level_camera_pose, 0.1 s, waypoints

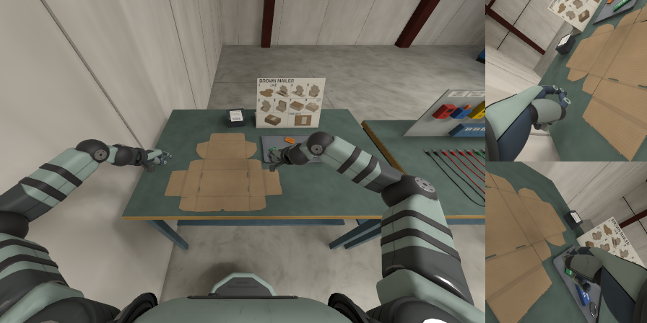R 144 550 441, 0 100 3, -24 -3 97, 0, tips 30 68 80, 24 96 100, 5 33 60, -8 31 61. L -349 553 436, 1 100 2, -23 2 -97, 0, tips 27 -65 79, 24 -92 102, 5 -34 54, -8 -31 49. Base. Head 0 50. Camera 1558, 0 77 64, 100 0 0
R536637360500600503476497597000t500500500i500500500m500500500r500500500 L413638359501600502477502403000t500500500i500500500m500500500r500500500 B500500500 E500500

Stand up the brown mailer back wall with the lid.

R536638360500600503476497597000t497497500i500497502m500501493r500501490 L413639359501600502476502403000t501500500i500499500r500501501 B500499501 E495496
